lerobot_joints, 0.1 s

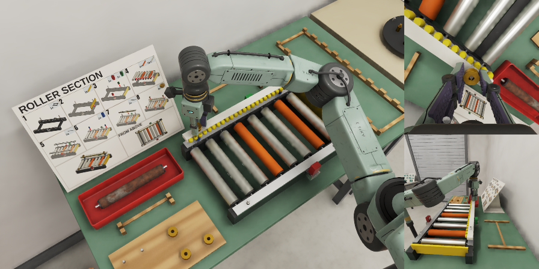R joints 23 104 -75 86 103 -106 -152, 729 198 990, 0 0 -100, -62 79 0, 26. Torso joints 619. Base. Camera 236 486 1815, 46 -29 -84, -55 -84 -2
{"j1.pos": 23.0, "j2.pos": 103.7, "j3.pos": -75.1, "j4.pos": 85.8, "j5.pos": 103.1, "j6.pos": -105.5, "j7.pos": -151.7, "grip.pos": 21, "t1.pos": 619.0, "forward.pos": 0.0, "left.pos": 0.0, "turn_left.pos": 0.0}

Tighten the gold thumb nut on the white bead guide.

{"j1.pos": 23.3, "j2.pos": 104.7, "j3.pos": -76.0, "j4.pos": 85.9, "j5.pos": 104.1, "j6.pos": -104.6, "j7.pos": -131.3, "grip.pos": 13, "t1.pos": 618.8, "forward.pos": 0.0, "left.pos": -0.1, "turn_left.pos": 0.0}
